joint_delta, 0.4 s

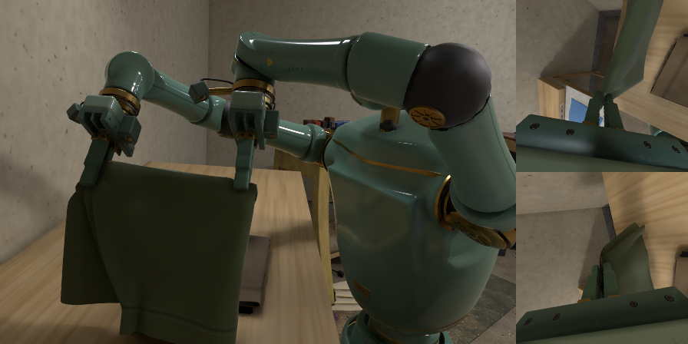R joints 123 4 -78 38 -98 84 41, 742 22 1056, 33 58 -74, -37 -64 -67, 7. L joints 149 17 -102 91 -134 145 -22, 540 136 1072, 26 46 -85, -42 -74 -53, 9. Torso joints 154. Base. Camera 728 613 1231, -39 -88 -27, -92 39 6

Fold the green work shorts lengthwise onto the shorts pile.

R454573499636487454562499 L472492495548535447601498 T499 B500500500
